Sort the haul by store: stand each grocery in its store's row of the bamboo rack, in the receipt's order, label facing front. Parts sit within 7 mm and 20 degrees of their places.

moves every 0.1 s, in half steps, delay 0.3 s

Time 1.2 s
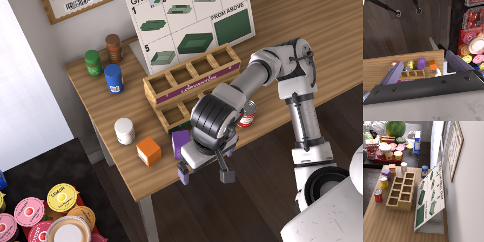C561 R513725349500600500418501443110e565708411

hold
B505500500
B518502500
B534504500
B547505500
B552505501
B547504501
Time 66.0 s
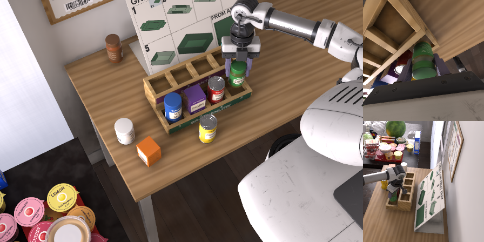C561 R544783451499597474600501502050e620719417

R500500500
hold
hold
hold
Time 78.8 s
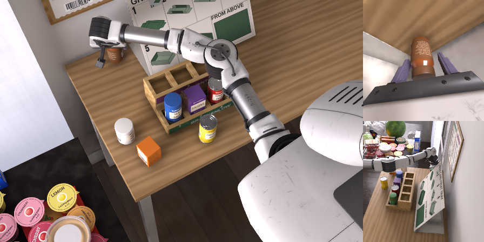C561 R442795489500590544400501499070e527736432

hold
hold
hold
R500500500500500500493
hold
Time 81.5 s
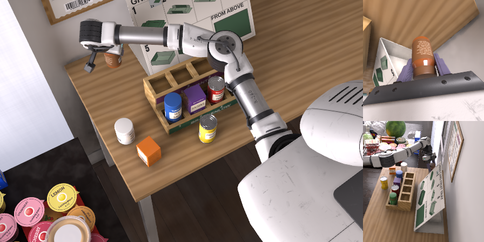C561 R445779471511590543403501523051e528726431

R509486473500514498500
R502494486498508498500
R501498496498502500500
hold
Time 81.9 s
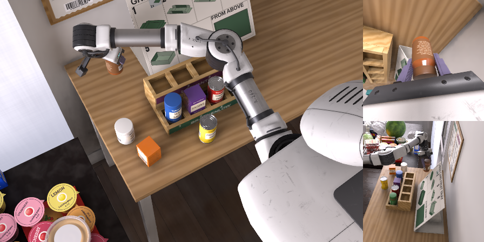C561 R448773461519590540410500543051e527723430

hold
hold
R500498498500502500500
R505498497500506500500
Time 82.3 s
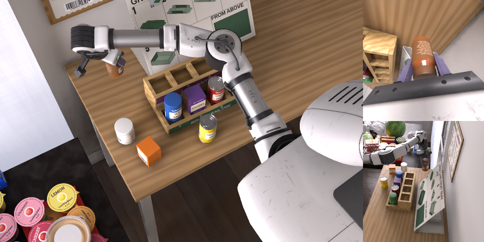C561 R448772459521590538411501545051e527722429

R512496492500514500500
R518492487500522500500
R526490480500530500500
R532490477500536500500e507482497
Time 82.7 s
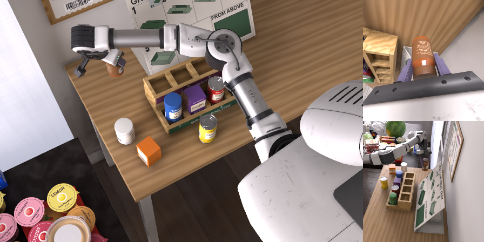C561 R449772459522590538412501548051e527722429

R534490477500540500500e507474495
R534488477500540500500e509476495
R534488477500540500500e508492501
R534488477500540498500e512496502
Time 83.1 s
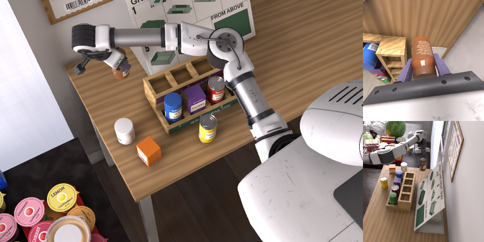C561 R454771455529590532425501566051e528721429

R532490477500540500500e510490502
R533490475500538500500e513474496
R532492477498538500500e517474497
R532492479498540500500
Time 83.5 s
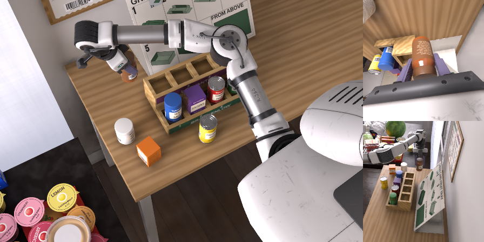C561 R461768450537590523447501585051e530718429

R532492479500540500500
R530492477500540500500
R526492480500538500500
R521492485498538500500
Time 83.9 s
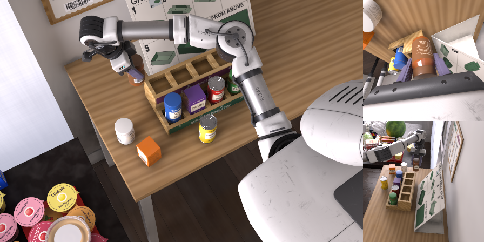C561 R468767446542590511472501596051e533714429

R517494493498540500500
R514498498500540500500
R513500498500540500500
R511500498500538500500
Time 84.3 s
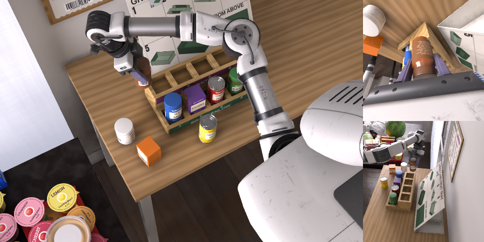C561 R473766442543590499500501600051e537713430

R511498498500538500500
R510498500500538500500
R510498500500540500500
R510500500500540500500
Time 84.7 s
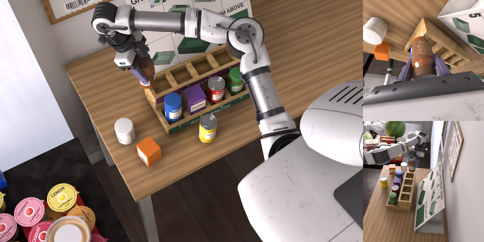C561 R476766442541590487528501596051e540713431

R510500500500540500500
R510498500498538500500
R510496500498538500500
R508496499500540500500
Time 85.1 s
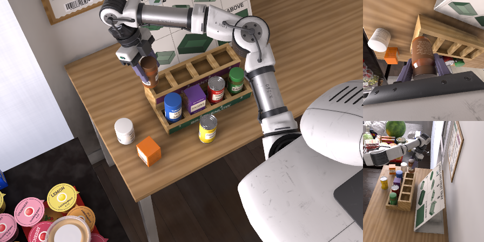C561 R478766442536590476553501585051e544713432

R508498499500540500500
R508498499500538500500e529504507
R508498501500538500500
R508498501500540500500
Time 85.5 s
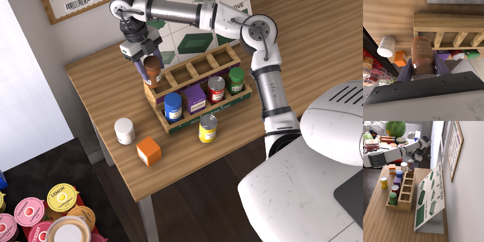C561 R480765442528590467575501566051e549713433

R508498503500540500500
R508498503500540500500
R508500501500538500500
R508500501498538500500
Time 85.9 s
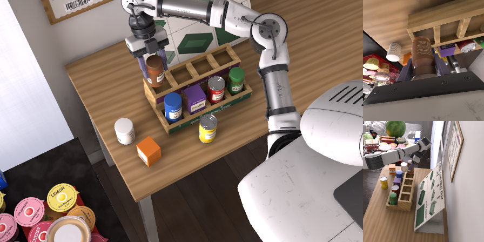C561 R481765442518590460590501543051e555713434

R506498503500538500500
R506498503500540500500e540514505
R506504503500540500500
R504510503498538500500e539522507
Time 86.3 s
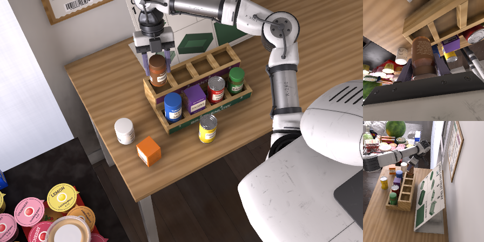C561 R483765442506590456599501517051e562712434

R500512502500534500500e532512503
R498514502500528500500
R500510502500518500500
R500504500500508502500
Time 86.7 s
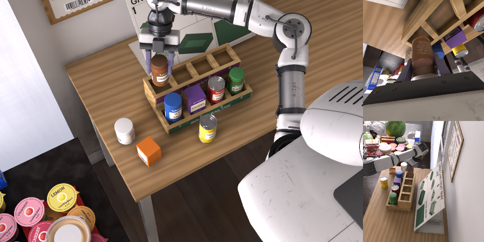C561 R484767443494590456599501489051e570714435

hold
hold
R500498500500500500500
hold
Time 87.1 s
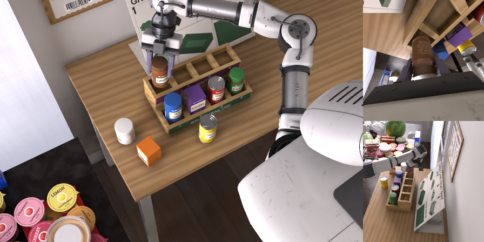C561 R484769443489590458597502478051e574715435

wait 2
R500500500
R500504498
R498508498
R498508500
R500510500
R500510500
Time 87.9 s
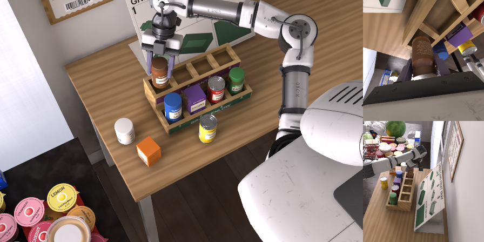C561 R484769443489590458597502478051e574715435

R500510502
R500508502
R500510502
R500510500
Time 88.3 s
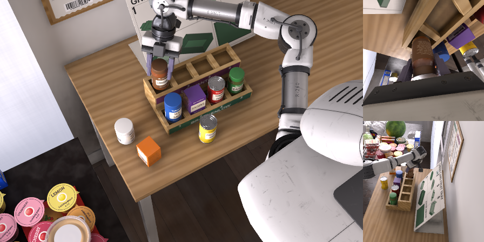C561 R483771443489590458597502478051e574716436

R500512500
R500512500
R500512498
R502510498
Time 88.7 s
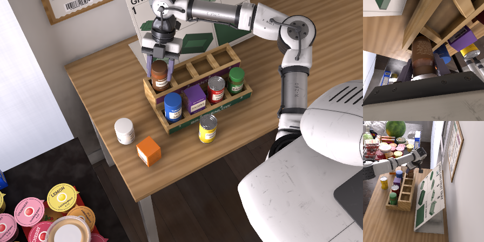C561 R483774443489590457597502478051e574717436

R502508500
R502506500
R500500500
hold
